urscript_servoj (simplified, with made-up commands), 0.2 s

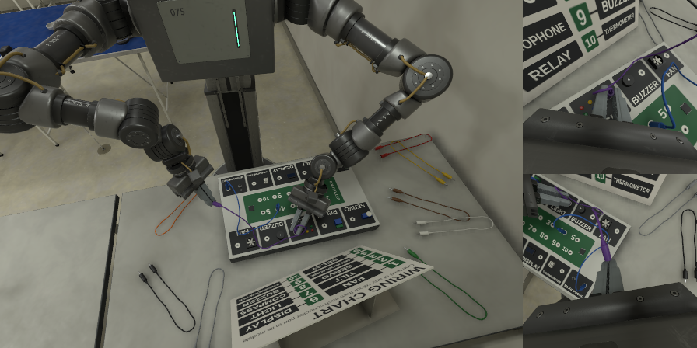R joints 97 17 -114 116 -49 -21 -49, 484 -37 179, 26 33 -91, 79 -61 1, 2. L joints 73 47 -121 109 0 -30 -95, 537 203 63, 57 -42 -71, -60 -80 0, 11. Torso joints 795. Base. Camera 862 130 831, -57 -2 -82, 5 100 -6
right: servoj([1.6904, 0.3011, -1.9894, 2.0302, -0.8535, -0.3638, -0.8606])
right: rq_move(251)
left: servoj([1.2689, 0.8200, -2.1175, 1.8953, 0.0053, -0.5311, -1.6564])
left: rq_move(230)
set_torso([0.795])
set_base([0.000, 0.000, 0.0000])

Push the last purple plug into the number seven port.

right: servoj([1.6898, 0.3011, -1.9896, 2.0290, -0.8529, -0.3635, -0.8619])
right: rq_move(255)
left: servoj([1.2672, 0.8185, -2.1173, 1.8911, 0.0070, -0.5289, -1.6574])
left: rq_move(195)
set_base([0.000, 0.000, -0.0005])
